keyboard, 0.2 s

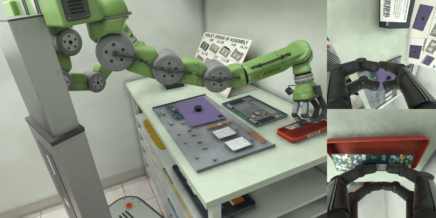R 479 493 741, 14 92 -36, 93 -1 36, 16, tips 19 -15 131, 18 16 132, -18 6 129, -18 -6 129. L -113 362 1244, 49 87 -1, 86 -48 19, 0, tips 0 0 147, 18 -11 108, -18 -11 108, -18 11 109. Base. Camera 540, -6 45 89, 99 12 0

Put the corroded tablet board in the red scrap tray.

R> d1 f3 x15
